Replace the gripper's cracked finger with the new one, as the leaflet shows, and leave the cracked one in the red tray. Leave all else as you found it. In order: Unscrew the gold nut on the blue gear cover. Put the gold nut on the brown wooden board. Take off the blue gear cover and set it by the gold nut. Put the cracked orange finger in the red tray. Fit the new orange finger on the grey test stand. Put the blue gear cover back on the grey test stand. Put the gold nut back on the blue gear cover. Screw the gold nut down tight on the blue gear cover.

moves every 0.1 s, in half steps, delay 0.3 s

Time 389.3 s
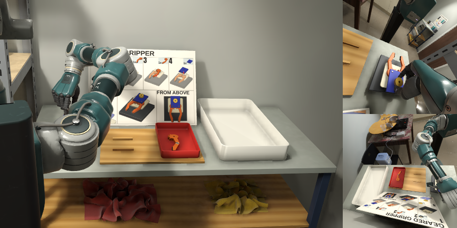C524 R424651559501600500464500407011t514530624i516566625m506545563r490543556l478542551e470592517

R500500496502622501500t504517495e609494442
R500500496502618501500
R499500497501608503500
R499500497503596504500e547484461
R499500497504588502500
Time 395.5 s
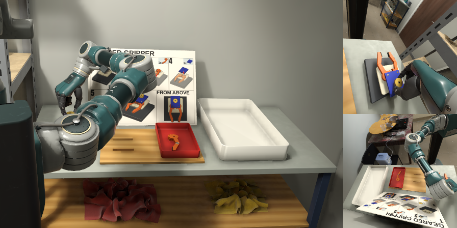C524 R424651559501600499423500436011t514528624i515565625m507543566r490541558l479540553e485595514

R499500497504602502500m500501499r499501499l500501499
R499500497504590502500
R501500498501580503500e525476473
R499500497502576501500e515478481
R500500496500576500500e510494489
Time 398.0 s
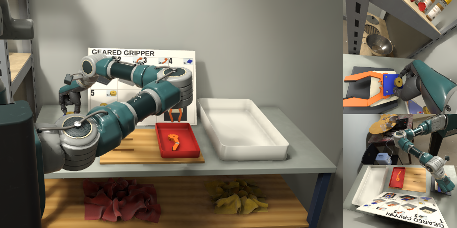C524 R424651558500600500411500545018t515525624i515570626m507544563r490541556l478542551e512598499

R497498496500388500500m499501506l501499504
R497498496500386500500m499500502r500501504l500500503
R497498496500384500500m500500502l500500502e390498551
R499498497499386497500m500501502r500500502e383486543
R499498497502386496500m500501502r500500502
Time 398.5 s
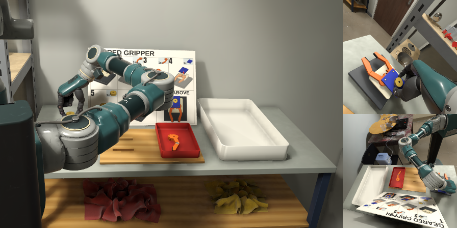C524 R424651559500600500405500469017t515524624i515570626m507543571r490540562l478539557e499605509

R500496496502390496500r500499501l501500501e391484527
R500496496500404496500e408466513
R499496497500420496500e420442501
R501494498502432496500e432438496
R503494499502456496500
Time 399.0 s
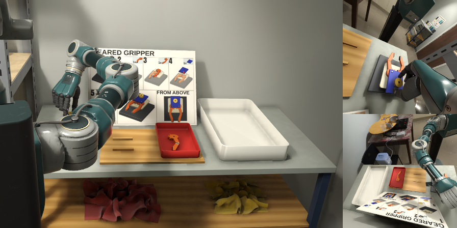C524 R424651559498600499473499404018t515524624i515570626m506543574r490540566l478539559e474603518

R503496499501480498500
hold
hold
hold
Rt500504500i501493499
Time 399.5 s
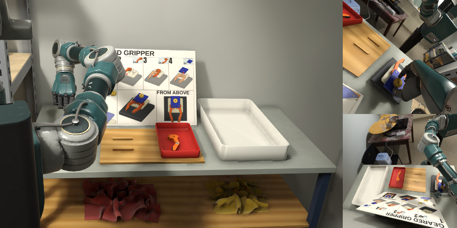C524 R424650559500600499520499402018t515524624i515570626m506543574r490540566l479539560e461593518

hold
Rt499504500i500495500
Rt500501500i500498500
Rt501507498i501492498m500500499r500500499l500500499
Rt501514496i502485495m500500497r500500497l500500497
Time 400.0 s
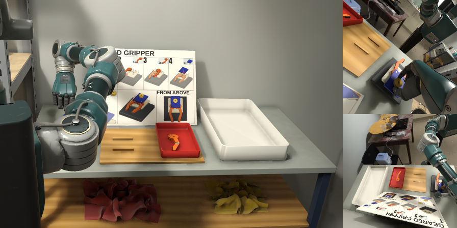C524 R424651559500600499521499402013t515527624i515566626m506543574r490540566l479539560e461593518

R500500496502522501500t501516495i502483494e508500502
R500500496502566501500t501516495i502482494m500500497r500500497l501500497
R500500496502606501500i503483495m500500497r500500497
R499500497499624502500m500500497l501501498
R499500497499626502500t502516496m500500497r500500497l500500498e619518474
R499500497501626503500
R501500498502626501500m500500497r500501497l500500498
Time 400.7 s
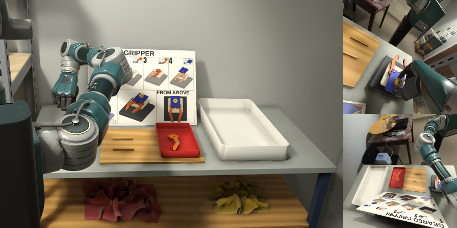C524 R424651559500600500482500402011t515528624i515565625m506544570r490540562l479539556e469593517

R501500498502626501500e614496442
R501500498501622503500m500500497l500501498
R500500496503610504500e575484447
R499500497504598502500m500501498r500501499l500501499
R499500497502588501500
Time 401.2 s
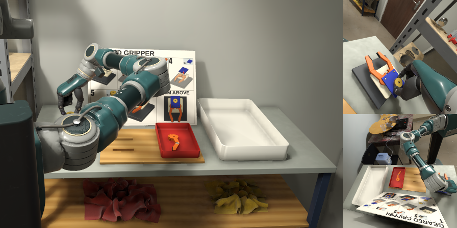C524 R424651559501600499409500459011t515529624i516565625m507544566r490540558l479540553e498595508

R499500497502582501500
R500500496502578501500r499501499l500501499e514494487
R500500496502578501500e509510496
R499500497500582500500e500526509
R499500497500586500500e488528519
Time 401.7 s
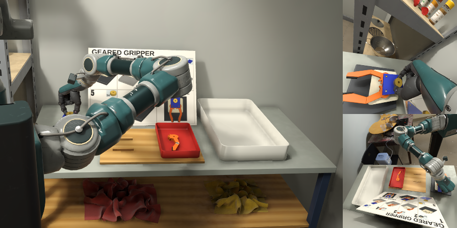C524 R424651559500600499413500550011t515529624i516565625m507545562r490541557l478541551e510590499

R499500497500596500500e471524530
R500500496500608500500
R500500496500596500500
R498500495502556501500t503515495r500501500
R500500496
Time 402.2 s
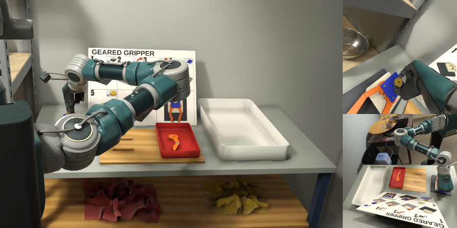C524 R424651559499600500460500591011t515529624i516565626m507545562r490542556l478542551e508594501

hold
R499500497499500497500
hold
hold
R499500497500490500500t501512497i501485496
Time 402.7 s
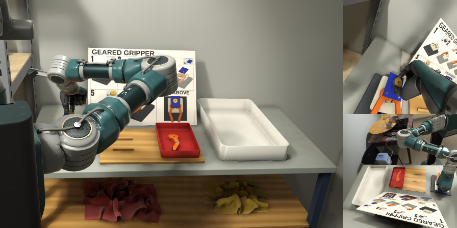C524 R424651559499600501511499599011t517529624i516566626m507545562r490543556l478542551e501592506

R499500497500474500500t500504499i500494499
R500500496498442499500t500499500i501500500
R500500496498412499500t500499500i501501500e556524466
R502500496500400500500t499498500i501501500
R501498498502404501500t500497500i501501500
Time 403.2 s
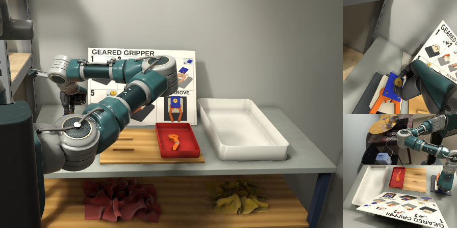C524 R424651559500600501507499600011t517529624i515566626m507545562r490543556l478542551e502593505

R498498499500410500500t500498500
R498498499500412500500i500500499
R498498499500414500500
R501498498500412500500t499499500m500499503r500499502l501499502
R499498497500406500500m500499506r500498504l501498504
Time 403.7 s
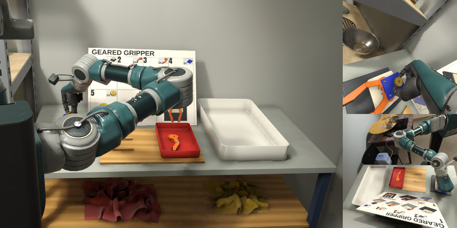C524 R424651558501600500433501574016t517526624i516570626m507545562r490543556l478542551e512598499

R499498497499402502500m500500506r500499503l500499502
R496498498500394500500i499500500m500500504l500499502e436508545
R498498499500386500500m500500504r500500502l500500502
R497498496500380500500m500500504e395500558
R500500496498378499500t499499500m500500502r500500502
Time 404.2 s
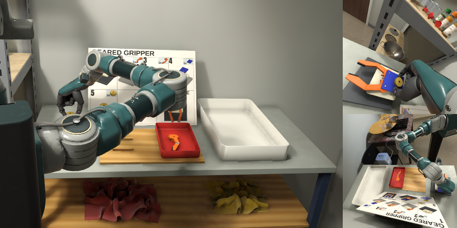C524 R425651559500600500400500506017t516525624i516570625m507544568r490541559l478540554e507602504

R499496497499376497500t499499501m500500502r500500502l500500502
R499496497500376496500r500500502e372498537
R497498496502390496500m500500502r500500502
R498498495502410496500r500500502l501500502e415466512
R502498496500422496500r500500502e426446500
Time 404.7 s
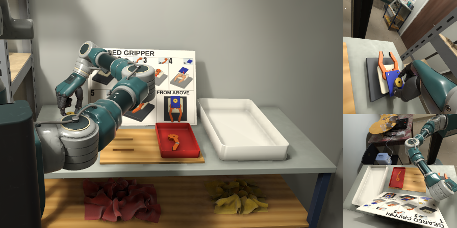C524 R424651559499600499442499419018t515524624i515570625m507543572r490541562l478540556e483603516

R503492499502438496500e437440496
R501494498501464498500r500499501l500499501e461468498
Rr500499501
hold
hold
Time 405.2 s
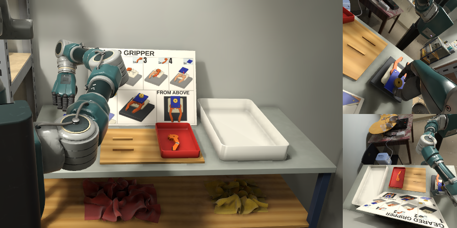C524 R424651559500600499511499401018t515524625i515570625m507543574r490541565l478540559e463594518

Rt500503500i500499500l501500500
Rt500506500i500495500
Rt500506500
Ri500495500
Rt500505498i501496499
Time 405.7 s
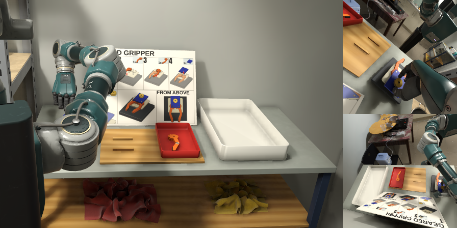C524 R424651559500600500520500402018t515524625i515570625m507543574r490540566l478539560e461592518

Rt501512496i502490497m500500497r500500498l500500498
R500500496500502500500t501518494i502484495r500500497
R500500496500536500500i502484495m500500497r500500497l501500497
R500500496500582500500m500500497r500500497
R500500496502614501500m500500497r500500497l501501498
R500500496501622503500t502517495m500500497r500500497l500500498
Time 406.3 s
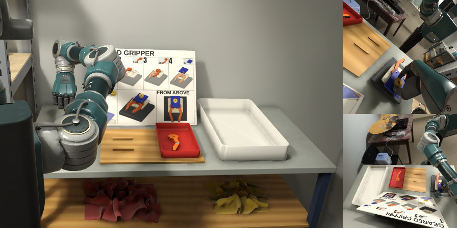C524 R424651559500600500520500402011t516529624i516566625m507543572r490540564l479539558e461592518

R500500496501624503500t503517495m500500497r500500497l500500498
R499500497501624503500
R499500497502624501500t504517495m500500497r500501497l500501498
R499500497502624501500
R499500497503616504500
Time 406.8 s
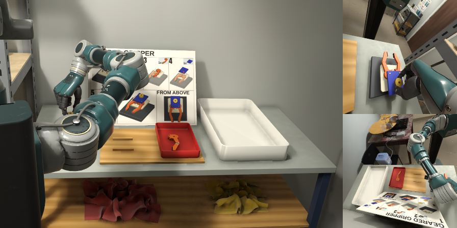C524 R424651559501600499437500422010t513529624i516566625m507544567r490540560l479539554e482594515

R499500497503604504500m500501498r500501499l500501499e568488452
R499500497504594502500
R499500497502584501500
R499500497502578501500t504516495r499501499l500501499
R499500497500576500500e510494489
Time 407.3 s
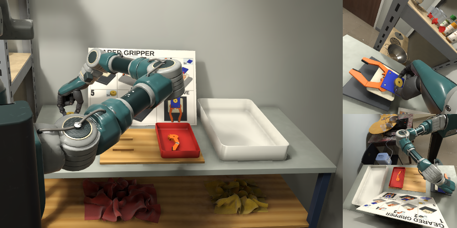C524 R424651558500600499401500511010t514530624i516566625m507544564r490541557l478541552e507593502

R499500497500578500500e505510498
R499500497502580501500e498524508
R499500497502584501500e485528519
R499500497500598500500e467522533
R499500497500608500500
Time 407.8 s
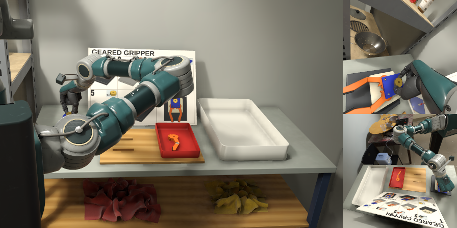C524 R424651558500600499430500572011t516530624i516566625m507545563r490542556l478542551e511591498

R497500496502580501500
R499498497
R501498498500508500500
hold
R499500497
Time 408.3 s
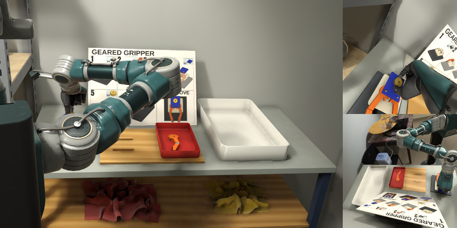C524 R424651558500600500500500600011t516530624i516566625m507545563r490542556l478542551e503593505

R499500497500496500500t500509498i501491498
R499500497500486500500t500501500i500499500
R499500497500464500500t500499500i500501500
R499500497498430499500t500499500i500501500
R502500496499406497500t500498500i500501500
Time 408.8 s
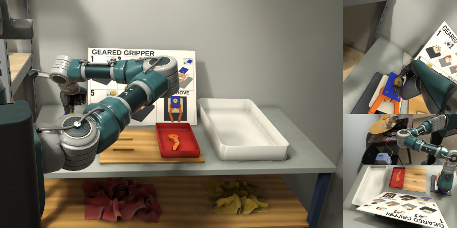C524 R424651558500600500504500600011t517530624i516566625m507545563r490542556l478542551e502593505

R501498498500404500500e543520470
R499498497502410501500i500501500
R498496499502414501500
R498498499500414500500
R500498500499414502500t499498500i500499500m500499503r500499502l500499502
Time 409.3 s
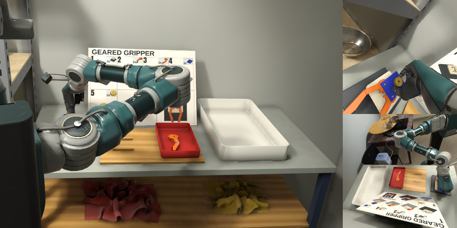C524 R424651558501600499455501589015t517527624i515569625m507545563r490542556l478542551e511597500

R499498497500410500500m500499507r500499504
R499498497500404500500m499499508r501497505l501498505
R497498496500398500500t499499500i500500499m499500506r500499506l501499503
R499500497500390500500i500500499m500500502r500500504
R499498497500384500500i499500500m500500502r500501503l500500502e407502553
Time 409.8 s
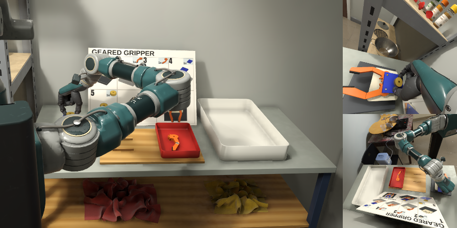C524 R425651559500600500404500528016t516525624i515569625m507543566r490541558l478541552e510601501

R499498497498380499500i500500501m500500502r500500502
R497496496499380497500r500500502
R497500496499380497500m500501502l500500502e376498539
R499498497501384498500r500500501
R499498497502400496500e403476517
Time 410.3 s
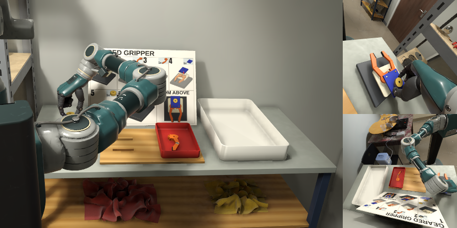C524 R424651559499600500421499439017t516524624i515570625m506543572r490540564l478540557e491602513

R500498496502414496500l501499501e421452504
R504494497502428496500e431438498
R503494499502454496500
R501496498501480498500
hold
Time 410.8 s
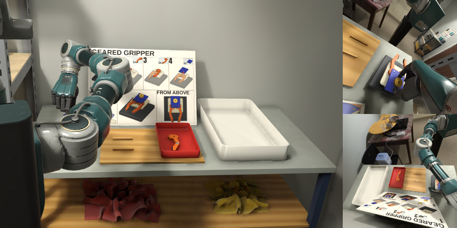C524 R424651559499600499500499400017t516524624i515570626m506544574r490540566l478540559e467598519

hold
hold
Rt500504500i500494500
hold
Rt500504500
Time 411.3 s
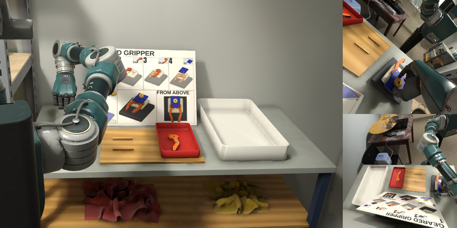C524 R424651559500600499521500402017t516524624i515570626m506544574r490540566l479539559e462593518

Ri500495498
Rt500509498i501489497m500500497r500500498l500500498
Rt501516495i503483494r500500497
R499500497500526500500t501517495i503483495m500500497r500500497l501500497e504502500
R499500497500570500500t501517495i502482494m500500497r500500497
R500500496502606501500m500500497r500500497l501501498
R500500496501620503500m500500497r500500497l500500498
